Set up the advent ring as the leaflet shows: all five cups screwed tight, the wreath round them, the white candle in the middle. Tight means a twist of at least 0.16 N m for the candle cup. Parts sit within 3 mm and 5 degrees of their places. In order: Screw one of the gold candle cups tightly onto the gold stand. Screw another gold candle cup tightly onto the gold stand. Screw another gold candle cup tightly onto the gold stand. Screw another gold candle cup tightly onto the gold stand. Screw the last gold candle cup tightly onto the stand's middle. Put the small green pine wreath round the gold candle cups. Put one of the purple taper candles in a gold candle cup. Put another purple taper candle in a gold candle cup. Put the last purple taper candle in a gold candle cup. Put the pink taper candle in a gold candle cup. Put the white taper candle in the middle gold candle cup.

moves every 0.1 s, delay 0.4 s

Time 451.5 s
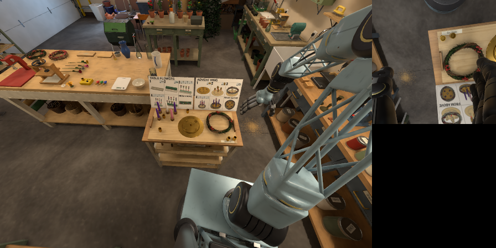C556 R618658380500600500403500524152t500408676i530590678m500590678r470590678e584514298

hold
R499502499500499500500t500503500i500497500m500497500r500497500
R497506499500496500500t500507500i500493500m500493500r500493500
R493512499500492500500t500510500i500490500m500490500r500490500
R490519498500488500500t500510499i500490499m500490499r500490499
R486526496500484500500t500509499i500490499m500490499r500490499
R483532495500480500500t500508500i500490500m500490500r500490500
R482534494500479500500t500507500i500489500m500489500r500489500
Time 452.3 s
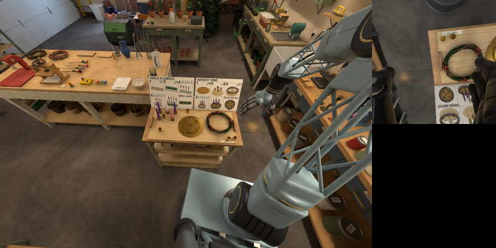C556 R617659380500600500402500521149t500413677i530585679m500585679r470585679e584514298

R481535493500478500500t500507500i500489500m500489500r500489500
R482535492501478500500t500507500i500488500m500488500r500488500
R482536492501479500500t500507499i500489500m500489500r500489500
R483535494500479500500t500508499i500488500m500488500r500488500
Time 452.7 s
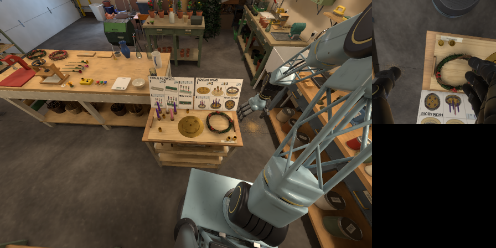C556 R612669378500600500400500500128t500422676i530573678m500573678r470573678e587517302

R482535495500479500500t500509500i500488500m500488500r500488500
R482535495500479500500t500510500i500488500m500488500r500488500
R482535494500479500500t500510500i500489500m500489500r500489500
R482535495501478501500t500511500i500489500m500489500r500489500
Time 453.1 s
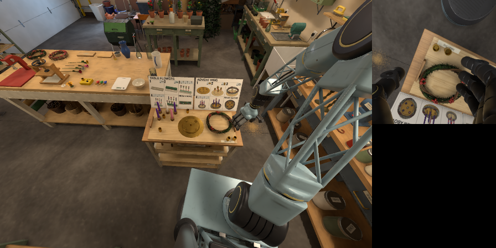C556 R604686375500600500406500465104t500431676i530558678m500558678r470558678e590521309

R482535494501479501500t500510500i500488500m500488500r500488500
R484532494500481500500t500510500i500495500m500495500r500495500
R486528496500484500500t500511500i500495500m500495500r500495500
R489521498500488500500t500512500i500497500m500497500r500497500
